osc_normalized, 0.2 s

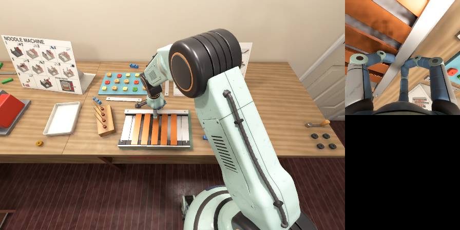R 486 298 36, 5 1 -100, 100 -1 5, 17, tips 0 -25 132, 7 10 129, -7 10 129. Base. Head 0 57. Camera 38 210 696, 54 0 -84, 0 -100 0

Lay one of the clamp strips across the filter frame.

[0.000, 0.000, -0.002, 0.000, 0.000, 0.000, 0.97, 0.000, -0.131, 0.111, 0.016, 0.098, 0.049, -0.013, 0.095, 0.039, 0.000, 0.000, 0.000, 0.000, 0.000]
